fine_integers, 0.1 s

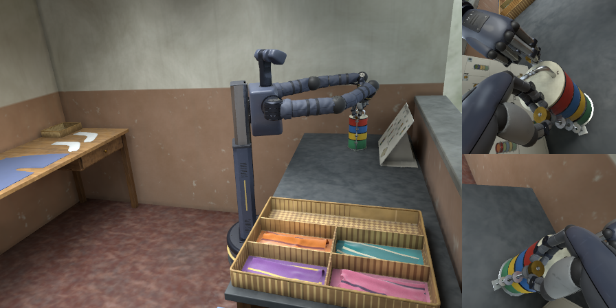R 599 55 1006, -1 0 -100, -33 95 0, 17, tips 15 31 124, 24 62 125, 6 64 125, -10 43 56, -22 42 51. L 654 185 1006, 0 -1 -100, 24 97 -1, 17, tips 16 -30 124, 23 -62 125, 6 -63 124, -10 -42 56, -22 -42 51. Base. Camera -106 -2141 1630, -4 94 -34, 100 1 -8
59902,5546,100615,5162,-30877,-36,1704,1491,3080,12388,2395,6181,12544,600,6387,12475,-989,4318,5557,-2169,4172,5063,65354,18483,100566,-3842,-31154,87,1674,1577,-3042,12391,2342,-6171,12496,571,-6261,12440,-1038,-4223,5615,-2209,-4235,5097,0,0,0

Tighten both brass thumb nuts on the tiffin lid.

59933,5599,100608,5126,-30896,-16,204,1673,4903,11799,2183,5161,12216,588,5626,12162,-1030,4280,5574,-2099,4088,5118,65279,18562,100553,-3869,-31158,-92,181,1478,-4042,12191,2342,-5768,12395,571,-5861,12340,-1012,-4208,5642,-2170,-4235,5079,-2,-3,-4
